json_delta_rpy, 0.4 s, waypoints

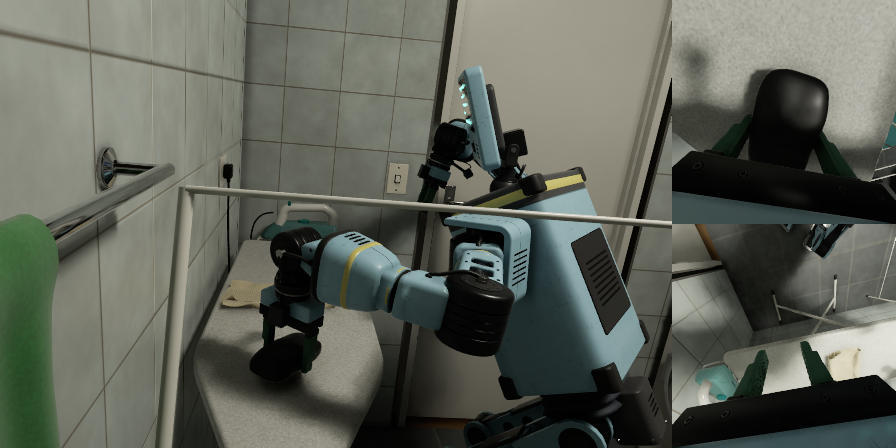R 367 -11 1097, 18 18 -97, -71 70 0, 46. L 241 614 912, 3 0 -100, -99 -14 -3, 80. Camera -317 1166 1374, 63 -74 -25, -74 -66 9

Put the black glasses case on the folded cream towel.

{"right": {"position": {"x": -0.1, "y": -0.6, "z": 0.1}, "rotation": {"roll": 0.1, "pitch": -0.1, "yaw": 0.0}}, "left": {"position": {"x": 28.0, "y": -21.2, "z": 55.6}, "rotation": {"roll": 0.0, "pitch": 0.1, "yaw": 0.0}, "grip": 0.64}}
